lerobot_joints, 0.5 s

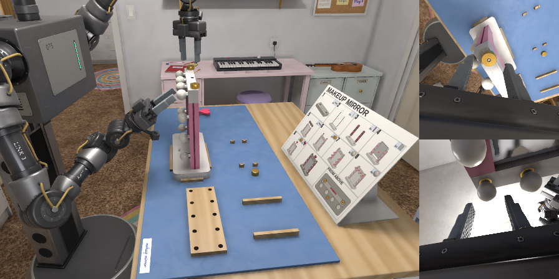R joints 19 20 -65 126 56 -2 -6, 487 -103 1096, 80 17 57, -21 98 0, 50. L joints 140 8 -130 93 -56 48 53, 512 118 1159, 0 -1 -100, 87 -49 1, 50. Torso joints 713. Base. Camera 672 -888 1386, -8 87 -48, 100 9 0
{"right_j1.pos": 19.3, "right_j2.pos": 20.2, "right_j3.pos": -65.1, "right_j4.pos": 126.2, "right_j5.pos": 56.4, "right_j6.pos": -1.5, "right_j7.pos": -6.0, "right_grip.pos": 45, "left_j1.pos": 139.5, "left_j2.pos": 7.6, "left_j3.pos": -129.8, "left_j4.pos": 92.6, "left_j5.pos": -56.1, "left_j6.pos": 48.2, "left_j7.pos": 52.9, "left_grip.pos": 46, "t1.pos": 712.9, "forward.pos": 0.0, "left.pos": 0.0, "turn_left.pos": 0.0}

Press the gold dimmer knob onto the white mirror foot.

{"right_j1.pos": 16.4, "right_j2.pos": 35.0, "right_j3.pos": -64.0, "right_j4.pos": 138.1, "right_j5.pos": 57.6, "right_j6.pos": -15.2, "right_j7.pos": -2.2, "right_grip.pos": 51, "left_j1.pos": 140.6, "left_j2.pos": 7.0, "left_j3.pos": -130.0, "left_j4.pos": 91.2, "left_j5.pos": -56.9, "left_j6.pos": 50.0, "left_j7.pos": 51.7, "left_grip.pos": 46, "t1.pos": 712.7, "forward.pos": -0.1, "left.pos": -0.1, "turn_left.pos": 0.0}
